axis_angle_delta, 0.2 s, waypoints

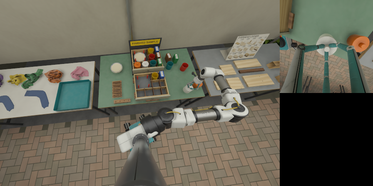R 188 -723 136, 0 0 -100, -44 -90 0, 17, tips 0 -12 198, 13 8 199, -14 9 199. Base. Camera 41 -38 1083, 33 -15 -93, -44 -90 -1

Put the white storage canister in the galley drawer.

position: 0.2 0.5 2.5; gripper: 2.8; thumb: 0.0 2.5 -1.1; index: -3.5 -2.0 -1.8; middle: 3.6 -2.1 -1.9
base: 0.0 0.0 0.0
